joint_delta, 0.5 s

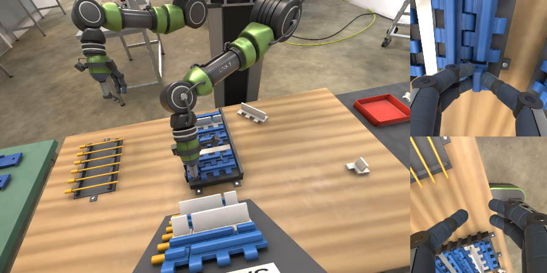R joints 40 -18 127 25 -84 135, 328 -382 192, -9 -1 -100, -99 -13 9, 27, tips 0 -22 145, 12 21 146, -12 21 146. L joints -40 19 65 -34 -68 -110, 517 -80 74, -5 -3 -100, 93 36 -6, 7, tips 0 10 145, 12 -13 146, -12 -13 147. Torso joints 793. Base. Camera 791 58 576, -61 -20 -77, -19 98 -10

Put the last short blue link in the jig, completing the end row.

R500500500500500500499t500500500i500499499m500499499 L526492507564540456493t500483492i500515493m500519492 B500500500
